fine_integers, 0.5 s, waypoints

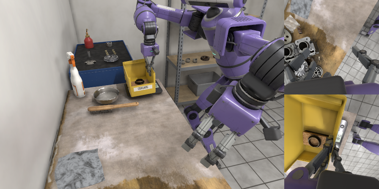R 482 -5 127, 0 0 -100, -100 0 0, 2. L 505 666 230, 24 -29 -93, -76 -65 0, 128. Camera 733 973 592, -17 -83 -53, -98 22 -3
48243,-468,12671,22196,-22198,-67,246,50546,66600,23036,26603,-12311,5195,12800

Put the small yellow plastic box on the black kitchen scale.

48243,-465,10671,22202,-22217,-70,3646,50506,66579,23094,26605,-12332,5171,12800
